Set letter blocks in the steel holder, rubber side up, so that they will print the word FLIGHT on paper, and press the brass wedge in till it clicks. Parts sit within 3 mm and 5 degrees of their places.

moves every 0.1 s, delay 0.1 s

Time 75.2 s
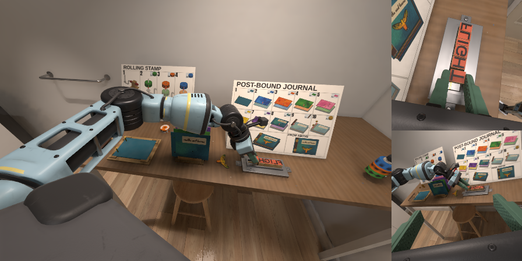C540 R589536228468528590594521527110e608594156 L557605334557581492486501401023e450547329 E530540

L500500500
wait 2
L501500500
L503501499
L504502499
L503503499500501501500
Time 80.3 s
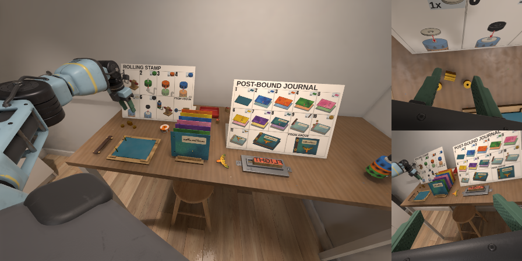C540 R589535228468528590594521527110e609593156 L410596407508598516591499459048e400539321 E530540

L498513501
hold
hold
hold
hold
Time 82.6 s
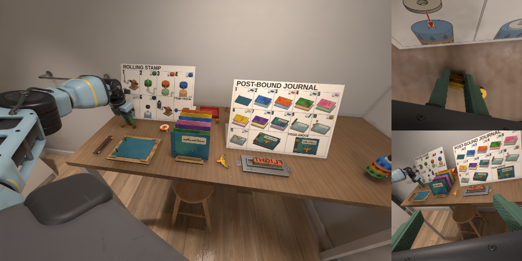C540 R589535228468528590594521527110e609593156 L408612404507599515591500458023e397545320 E530540

L508466497
L518456493500497500500
L528455489500494500500
L537458486500491500500
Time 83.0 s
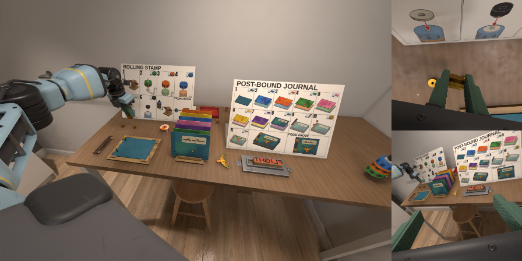C540 R589535228468528590594521527110e609593156 L414597402507598516592500461023e395540318 E530540

L544465484500487500500
L549471482500485500500
L552476481500484500500e512486506
L554481481499482500500e517485507
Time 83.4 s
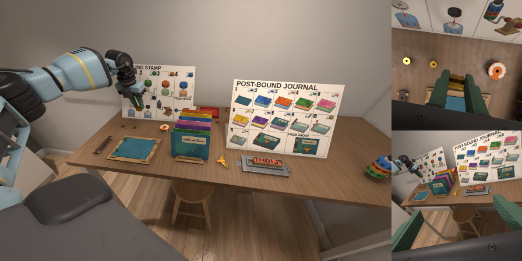C540 R589535228468528590594521527110e609593156 L433583394504598517598500480023e394534317 E530540

L554484480500481500500e521487510
L554486479500480500500e523487509
L555487478500480500500e528486510
L555489477500479500500e532486510
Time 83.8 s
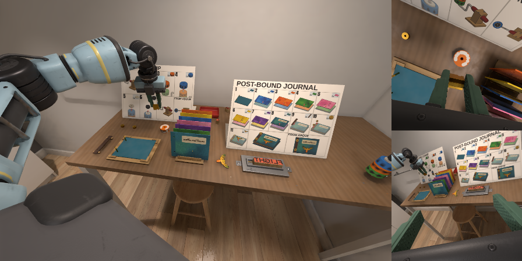C540 R589535228468528590594521527110e609593156 L457576385499598518600500509023e402527320 E530540

L554490476500479500500
L554491474500478500500
L552491473500478500500
L552491471500478500500
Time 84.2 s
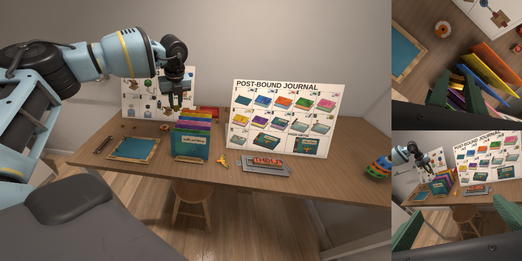C540 R589534228468528590594521527110e609593156 L484571372492598516590500544023e422520325 E530540

L551491469500478500500
L550492466500478500500e542487499
L549494465500478500500e542487496
L549498464501478499500
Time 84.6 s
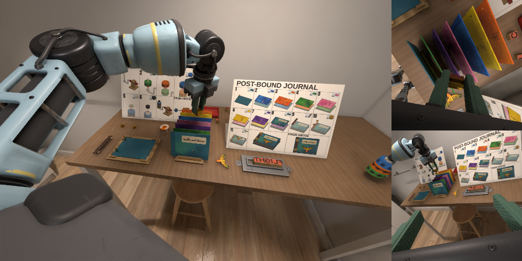C540 R589535228468528590594521527110e609593156 L503568360488598513573500568023e436517326 E530540

L548503464501479500500
L549509466500480500500
L549516470500481499500
L548524475500482499500
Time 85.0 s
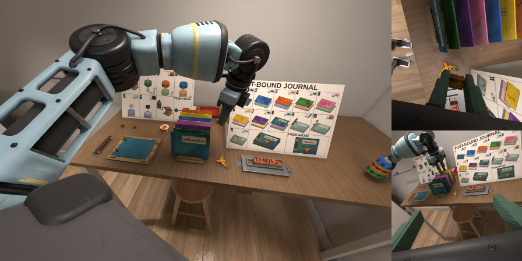C540 R589535228468528590594521527110e609593156 L528571343485598508545500589023e461516322 E530540

L547530479500483500500
L545535484500485500500
L541538488501486499500
L533536492501489499500
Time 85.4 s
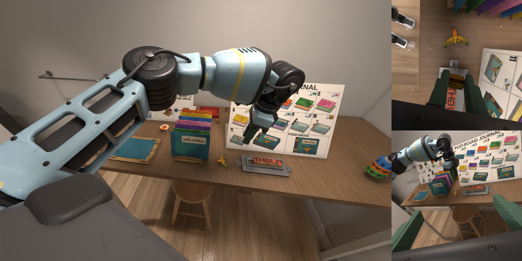C540 R589535228468528590594521527110e609593156 L545584336483598504525500597023e477523317 E530540

L525533496501492500500
L516528498500495500500
L509523499
L504512500
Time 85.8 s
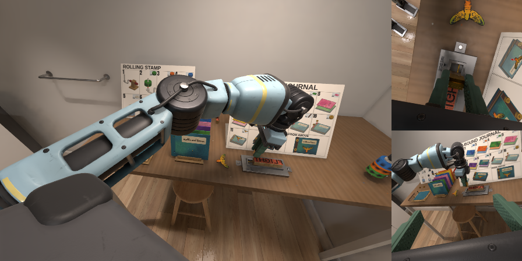C540 R589535228468528590594521527110e609593156 L555598334483598502514500599023e491534311 E530540

L501504500
hold
hold
hold
L496501501501500499500
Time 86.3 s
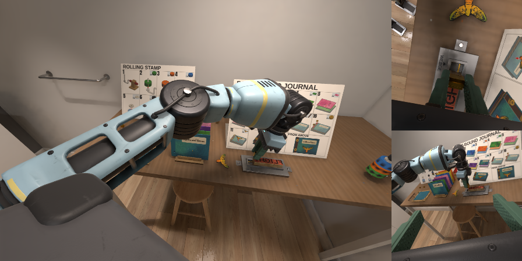C540 R589535228468528590594521527110e609593156 L556600334483598502515500599023e492536310 E530540

L492502501
L490504501500500499500
L491507501
L495511501
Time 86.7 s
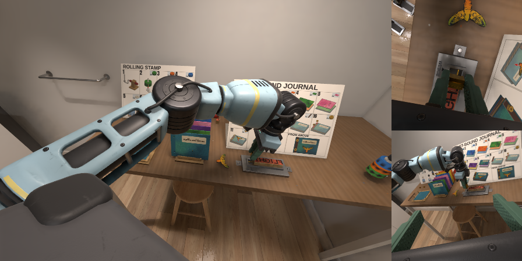C540 R589535228468528590594521527110e609593156 L552602334484599503514499599023e487535314 E530540

L499513500
L501508500
hold
hold
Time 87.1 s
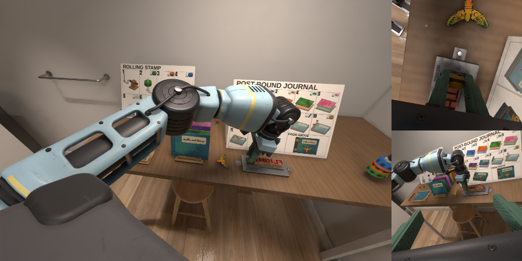C540 R589535228468528590594521527110e609593156 L552605335484599503514499599023e487537314 E530540

hold
L500500500
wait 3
L502501499499500500500
L503502499
L502502499
L501502500
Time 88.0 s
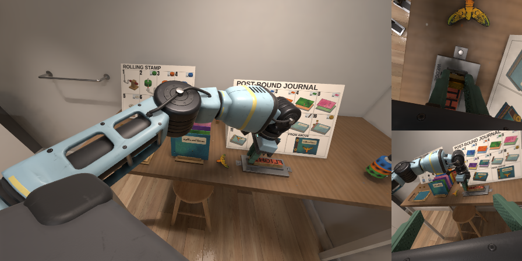C540 R589535228468528590594521527110e609593156 L553606334484599502515500599023e488538313 E530540

L500504500
L500504500
L500504500
L500504500
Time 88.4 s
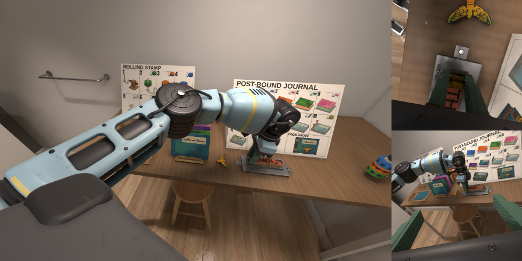C540 R589535228468528590594521527110e609593156 L553607334484599502515500599023e488539313 E530540

L500504500
L500504500
L500504500
L500504500
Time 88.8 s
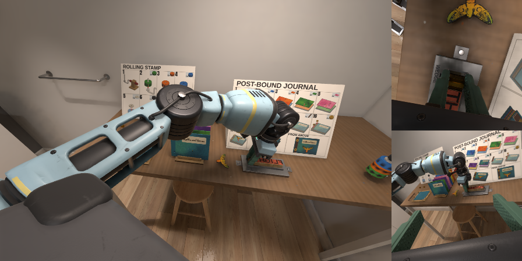C540 R589535228468528590594521527110e609593156 L553609334484599502514500599023e489540313 E530540

hold
L501503500500500501500
hold
hold
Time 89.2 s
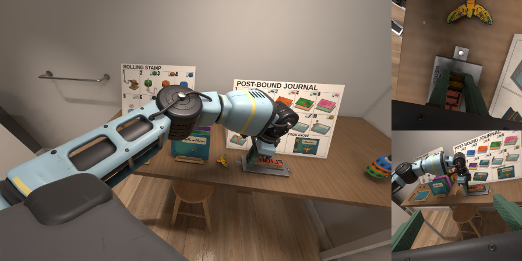C540 R589535228468528590594521527110e609593156 L553609335484599502515500599023e489540313 E530540

L501501499
L501500499
L501499499
hold
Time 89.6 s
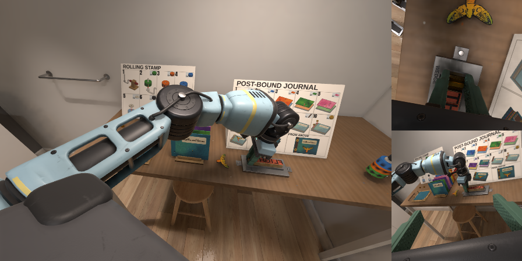C540 R589535228468528590594521527110e609593156 L553609334484599502515500599023e489540313 E530540

hold
hold
hold
L501500499
hold
hold
L501501499500500500514
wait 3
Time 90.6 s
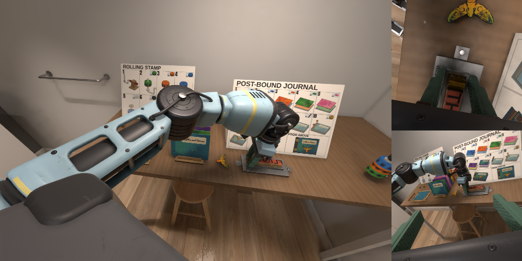C540 R589535228468528590594521527110e609593156 L553609334484599502515500599037e489540313 E530540

L500490500
L500473500
L506457500
L514449498
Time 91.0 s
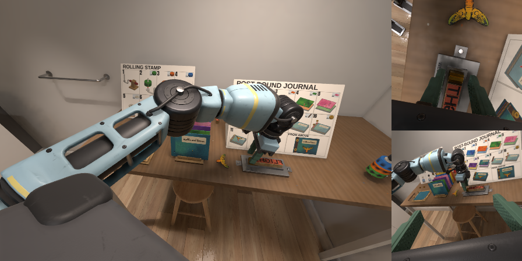C540 R589535228468528590594521527110e609593156 L554599334484599502515500599037e489535312 E530540

L519449497500500500511
L519454497
L513468497500500500522
L505486498
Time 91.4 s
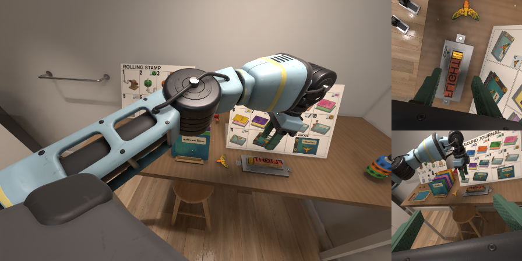C540 R589535228468528590594521527110e609593156 L561579333484599502515500599060e498529303 E530540

hold
hold
hold
hold
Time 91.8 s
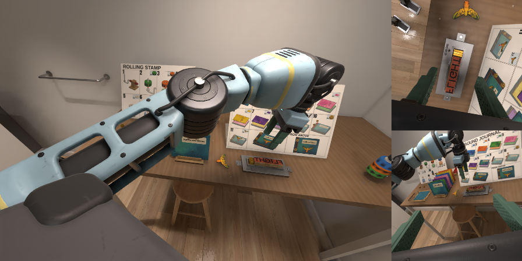C540 R589535228468528590594521527110e609593156 L561579333484599502515500599060e499529302 E530540

hold
hold
hold
hold
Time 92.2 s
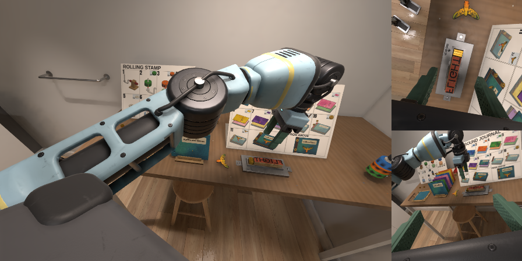C540 R589535228468528590594521527110e609593156 L561579333484599502515500599060e499529302 E530540

hold
hold
hold
hold
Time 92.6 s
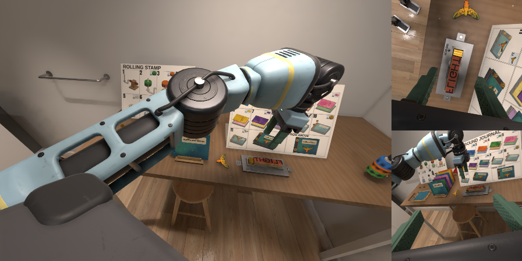C540 R589535228468528590594521527110e609593156 L561579333484599502515500599060e499529302 E530540

done
